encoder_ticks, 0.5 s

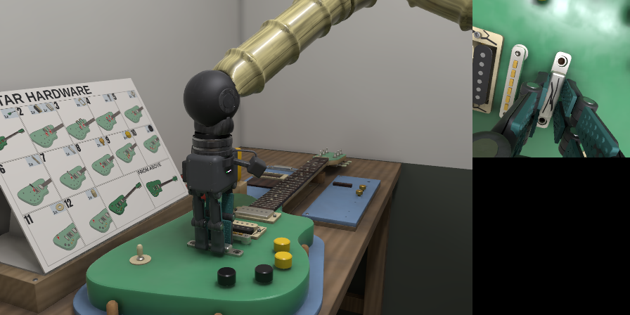R joints 120 27 48 103 -67 -60 66, 737 -86 67, 0 0 -100, 11 99 0, 17. Torso joints 633. Base. Camera 469 568 379, 32 -92 -24, -94 -33 0
3411,2359,2599,3220,1285,1360,2798,17,633,0,0,2048

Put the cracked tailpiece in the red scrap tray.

3416,2362,2602,3220,1289,1356,2795,10,633,0,0,2048
